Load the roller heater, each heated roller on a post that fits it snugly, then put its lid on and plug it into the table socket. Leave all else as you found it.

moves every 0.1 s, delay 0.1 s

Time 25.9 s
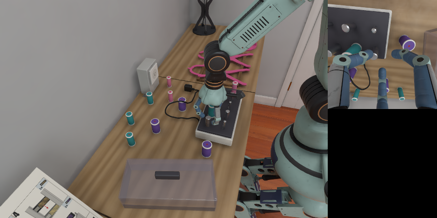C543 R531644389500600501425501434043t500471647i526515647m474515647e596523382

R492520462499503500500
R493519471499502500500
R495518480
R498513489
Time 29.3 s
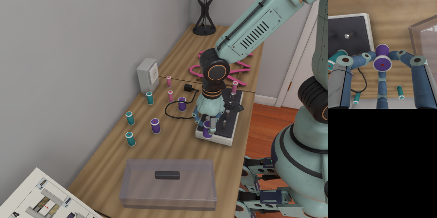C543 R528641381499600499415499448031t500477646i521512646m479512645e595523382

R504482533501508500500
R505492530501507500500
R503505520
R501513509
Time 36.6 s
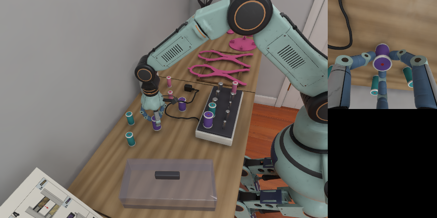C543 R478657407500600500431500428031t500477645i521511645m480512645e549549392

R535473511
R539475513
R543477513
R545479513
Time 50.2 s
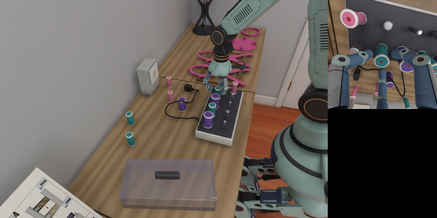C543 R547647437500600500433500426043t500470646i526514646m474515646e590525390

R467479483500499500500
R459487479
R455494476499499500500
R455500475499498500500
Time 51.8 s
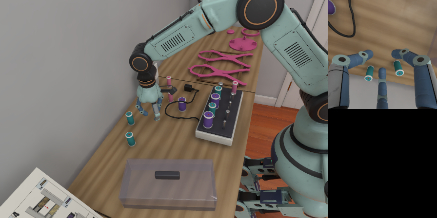C543 R474646402501600500440501420043t500471646i526515646m474515647e551546389

R460512478
R465513481
R471513485
R479513489
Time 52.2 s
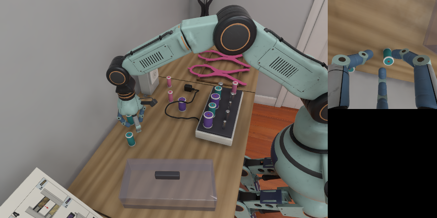C543 R456651393501600500441500419043t500471646i526515646m474515647e538561386

R488510493
R495504498
R499500500
hold
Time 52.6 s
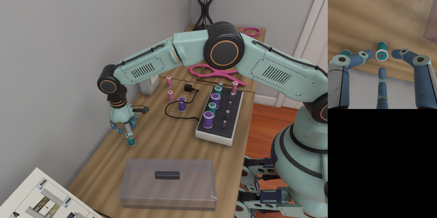C543 R450655390500600500441500419043t500471646i526515646m474515647e533568384

hold
R499510500
R498519501
R499521501
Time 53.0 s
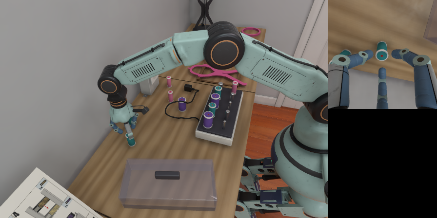C543 R450657390500600500441500419043t500471646i526515646m474515647e533569384

R500516500
R501509500
hold
hold
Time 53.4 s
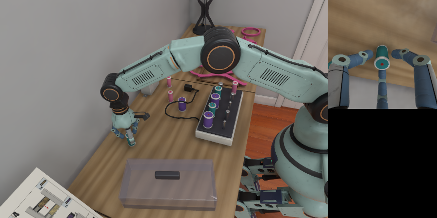C543 R450664390500600500441500419043t500471646i526515646m474515647e531572385

hold
Rt500505500i495498500m506497499
Rt500511500i490495500m510494499
Rt500509500i493496500m507496499
Rt500504499i494497498m506496498
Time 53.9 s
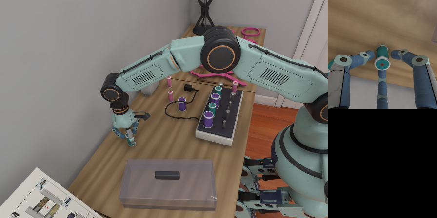C543 R450664390500600500441500419034t500475646i522513647m479512646e531571385

Rt500508496i488493494m513493494
Rt500514493i481489489m520489489
Rt500515493
hold
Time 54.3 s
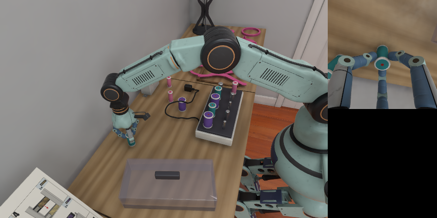C543 R450664390500600500441500419025t500479646i518511646m483510645e531571385

Rt500509496i488493494m511493494
hold
hold
R502488500
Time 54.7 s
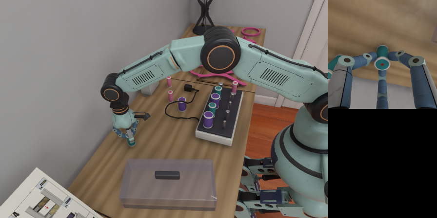C543 R450664390500600500441500419025t500479646i518510646m483510645e531571385

R507476501
R519470504500499500500
R531469507
R538470508500499500500t500510496i487492494m513492494
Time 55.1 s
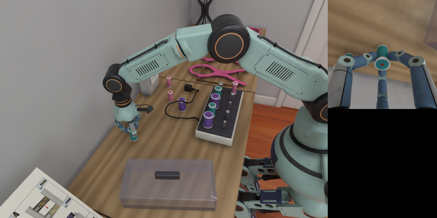C543 R455654391499600500442499419025t500479646i518510646m483510645e536564385

R543473509500498500500t500512494i485491492m515491492
R545478509500497499500t500514494i483490491m516490491
R546481509500497499500i482489490m517490490
R547483509500497499500
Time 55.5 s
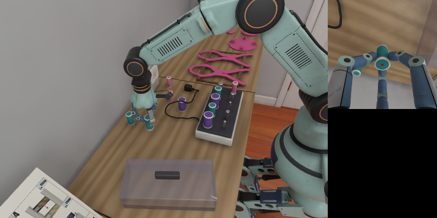C543 R474643394499600500444499417024t500479645i518510646m483509645e551546386

R548485508500497499500
R548486509500497499500
R548487509500496498500
R549487509500496498500
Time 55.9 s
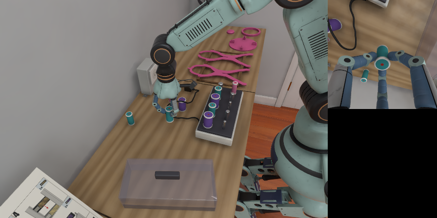C543 R495636397499600500448499414024t500479646i518510646m484509645e569533386

R549487509500497499500
R550488509501497499500
R549489509501497499500
R549491509500497499500
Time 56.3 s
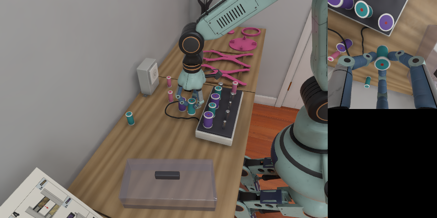C543 R517631400499600500453500412024t500479646i518510646m484509645e588525384

R549494509500497499500
R547497509500497499500
R546501510500497499500
R541506508
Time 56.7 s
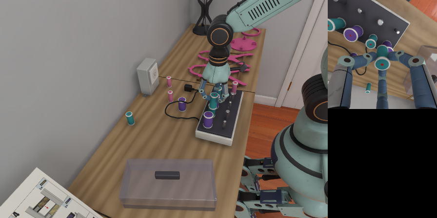C543 R538629403499600500457499410024t500479646i518510646m484509645e606521379

R533511506
R521515504
R511516503t500513494i485490492m514490492
R504510501t500511495i487491493m512491494
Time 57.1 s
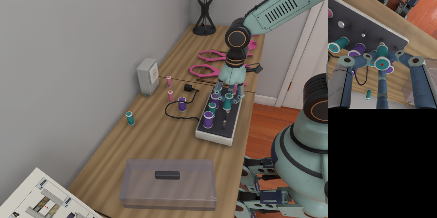C543 R550634404499600500458499409024t500479646i518510646m484509645e614520374

R501503500t500510496i489492494m510493495
hold
hold
R500503501
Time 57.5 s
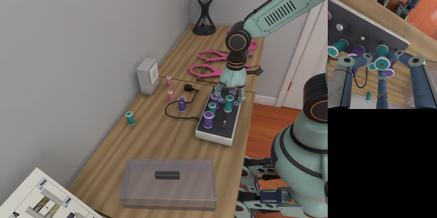C543 R551636405500600500458500409025t500479646i518510646m483509645e613520374

R500506501500500499500
R500510501
R501512500
R501516500
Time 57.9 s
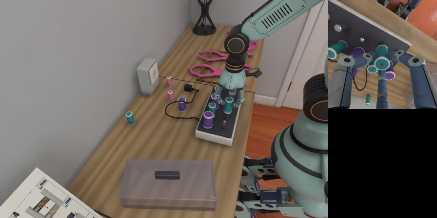C543 R551639405501600500458500409025t500479646i518510646m483509645e611520376

R501520500
R500520500
R500516500t500512494i487491493m513491493
R500511500t500514494i485490492m515490492
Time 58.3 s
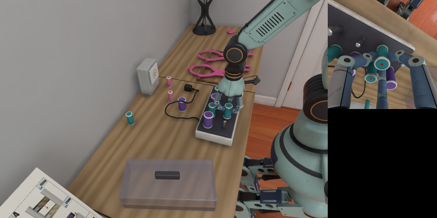C543 R551647405501600500458500409025t500479646i518510646m483509645e605521378

R500507500t500515493i484489491
Rm515490491
Rt500510496i489492495m510493495
hold
hold
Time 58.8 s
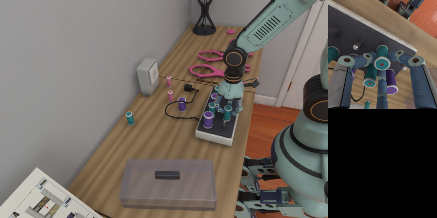C543 R551650405500600500458500409025t500479646i519510646m483509645e602521380

Rt500505498i494496498m505496498
Rt500501500i499500500m501500500
Rt500498500i502501500m498501500
Rt500496500i503502500m497502500
Rt500493500i505503500m493504500
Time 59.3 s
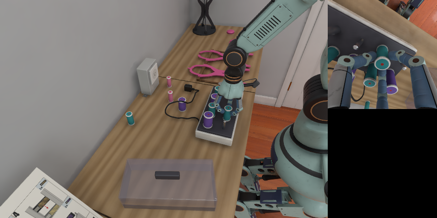C543 R551650405500600500458500409028t500478646i520511646m482510646e602521380

Ri505503500m493504500
hold
hold
R500493500
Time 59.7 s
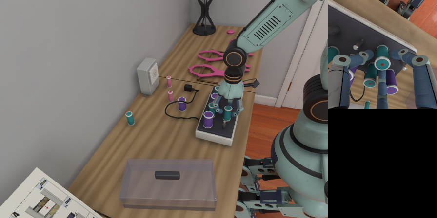C543 R551650405500600500458500409041t500471646i525514646m476514646e602521380

R499481502
R491475508
R478476517
R467484525500499500500
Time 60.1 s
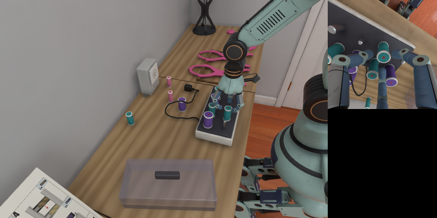C543 R550643406500600500458500409042t500471646i525514646m475514646e606521378

R461492530
R459499532500499500500
R458503533
R459505534
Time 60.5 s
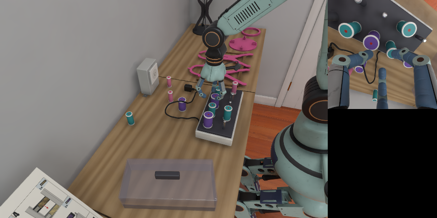C543 R534639419501600499459500409043t500471646i525514646m475514646e593523384

R459507533501499501500
R459509532
R459510532
R458511533501499501500
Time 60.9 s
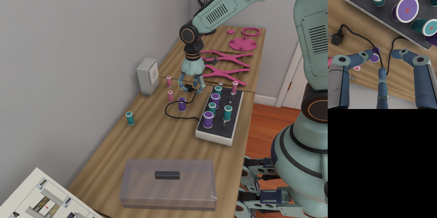C543 R517641434501600499460500408043t500471646i525514646m475514646e577531395

R459512532
R463514528
R468517524
R476519517
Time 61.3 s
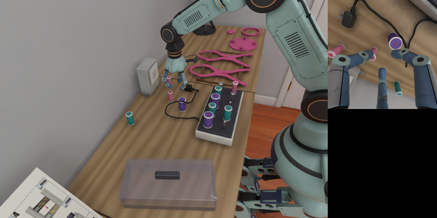C543 R500647449501600500461500408043t500471646i525514646m475514646e563542406

R485519510
R493515505
R497507502
hold
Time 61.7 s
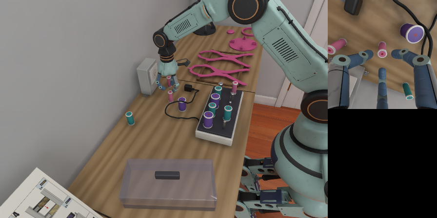C543 R493654454500600500461500408043t500471646i525514646m475514646e556550411

R500500500500499500500
hold
R500500500500500500500
R501505500t500501500i498499500m501499500
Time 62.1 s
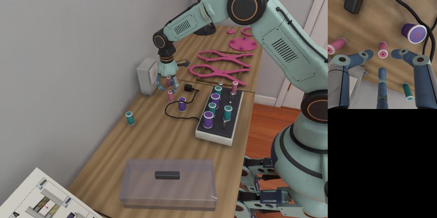C543 R493655454500600500462500408043t500471646i525514646m475514646e556550411

R501514499t500506498i491495497m508496498
R501520499t500502500i497499500m502499500
R500520500t500508498i491495497m509495497
R500515500t500500501i499500500m501499500
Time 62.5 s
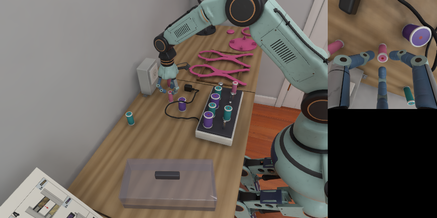C543 R493660454500600500461500408033t500474645i520511645m479512645e555552412

Rt500506498i492495497m508495497
R500501500t500496501i505503502m495503502
Rt500497501
Rm494504503
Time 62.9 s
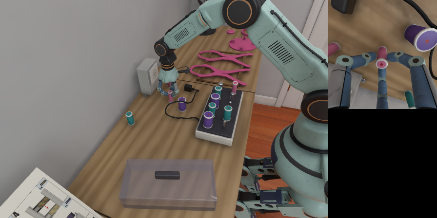C543 R493663454500600500461500408024t500478645i516509644m483510644e553554412

hold
Rt500506501i495497501m505497501
Rt500511500i490495500m510494500
Rt500507500i495497500m506497500
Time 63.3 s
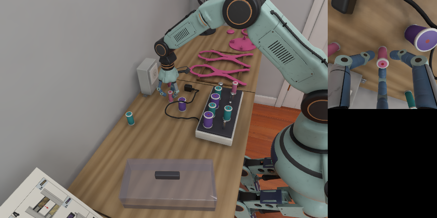C543 R493663454500600500461500408035t500475646i522512647m478513647e553554412

Rt500505498i493496497m508495497
Rt500510495i486492492m514492492
Rt500516492i480488488m520488488
hold
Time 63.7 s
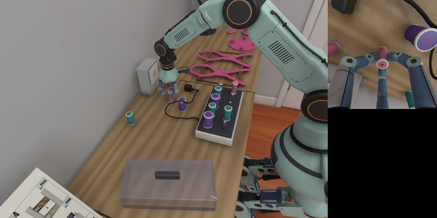C543 R493663454500600500461500408019t500482646i515509646m485508646e553554412

Rm519490489
hold
hold
R501489499
R503476498
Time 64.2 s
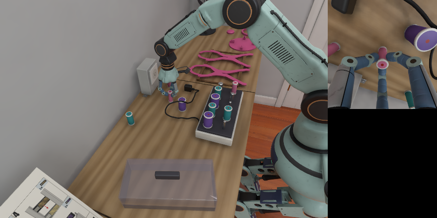C543 R493663454500600500461500408018t500483646i515508646m485508646e553554412

R509465495500499500500
R517461492
R526462487500498500500
R533467483
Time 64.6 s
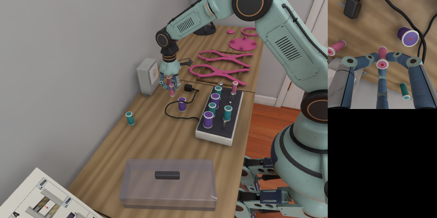C543 R497650452500600500462500407018t500483646i515508646m485508646e560546408

R537471481500498499500
R539475480499497499500
R541480478499497499500
R542484477500498499500
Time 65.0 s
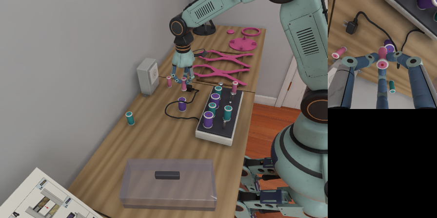C543 R512637443499600500465500406018t500483646i515508646m485508646e574533398

R544485477500498499500
R544487478499497499500
R544489478499497499500
R544491478
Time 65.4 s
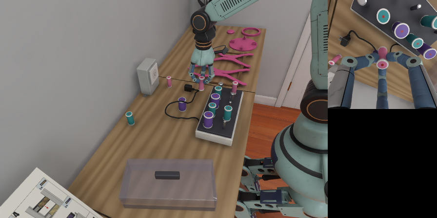C543 R531631433499600501469500405018t500483646i515508646m485508646e591524387

R543495478500498499500
R540499478500497499500
R534507482
R527515487
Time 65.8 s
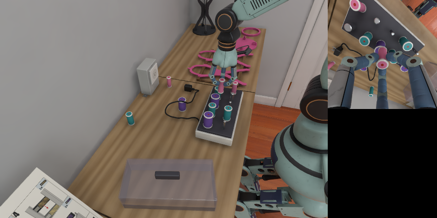C543 R549628422499600501472501404018t500483646i515508646m485508646e607521375

R517518492
R508517496
R502511498
hold
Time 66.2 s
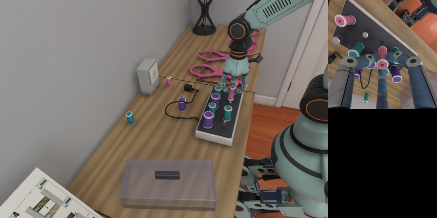C543 R557635418500600500473500404018t500483646i515508646m485508646e610521372

R500500500
hold
hold
R500502501
R501505502
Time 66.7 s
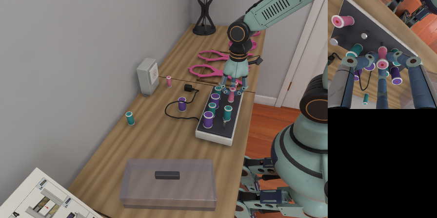C543 R557636418500600500473500404018t500483646i515508646m485508646e609521373

R501509502
R500512501
R500517499
R501520499
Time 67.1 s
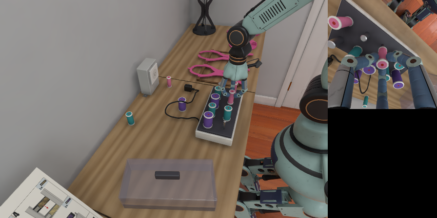C543 R557641418500600500473500404018t500483646i515508646m485508646e606521375

R501519500
R500516500500500501500
R500511500
R500506500
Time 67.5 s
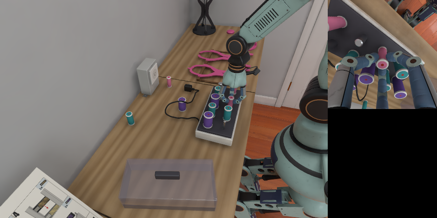C543 R557649418500600500473500404018t500484646i515508646m485508646e601521379

hold
R501501500
hold
R500500500
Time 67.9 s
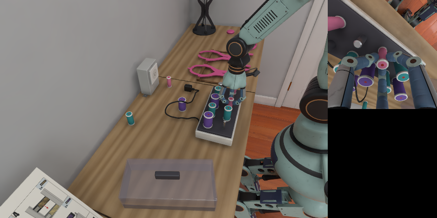C543 R557650418500600500473500404017t500484646i515508646m485508646e600522380

Rt500511495i486492493m515493493
Rt500504498i495497498m505498498
Rt500499500i501500500m499500500
Rt500497500i502501500m497501500
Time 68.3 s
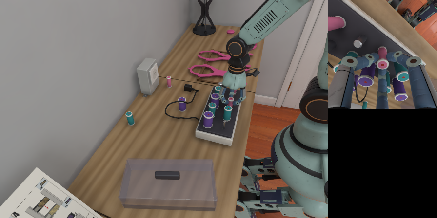C543 R557650418500600500473500404019t500483646i516509646m485509646e600522380

Rt500495500i504502500m496502500
Rt500492500i506504500m494504500
hold
hold
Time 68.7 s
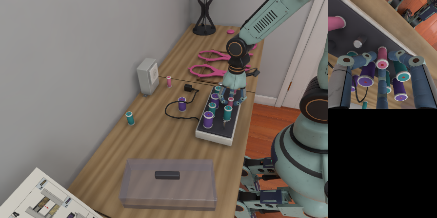C543 R557650418500600500473500404031t500476646i520511646m480511646e600522380

R500498500
R499488500
R495478499
R480477498
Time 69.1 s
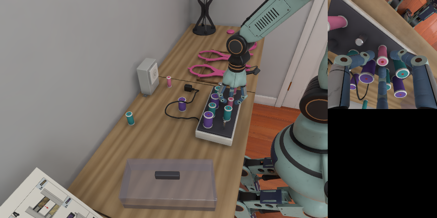C543 R557646418499600500473500404036t500474646i523513646m477513646e602521378

R464483498
R453491498
R449496498
R449499499
